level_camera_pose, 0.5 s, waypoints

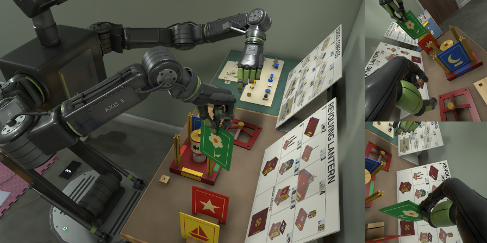R 70 466 519, 20 97 -16, 81 -7 58, 0, tips 15 40 125, 24 51 126, 6 54 125, -10 43 56, -22 42 51. L 184 559 825, -7 98 -20, 31 21 93, 22, tips 15 -21 124, 15 -73 125, 7 -43 74, -10 -40 66, -22 -39 59. Base. Camera 1540, -2 65 76, 100 2 0
R518616380520597484581493558000t500500500i500500500m500500500r500500500l500500500 L546640456493598480531521593022t500500500i500500500m500500500r500500500l500500500 B500500500

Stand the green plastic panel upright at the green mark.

R520614395507597476600493502000t504515495i499497498m500496498l501500500 Ll500501501
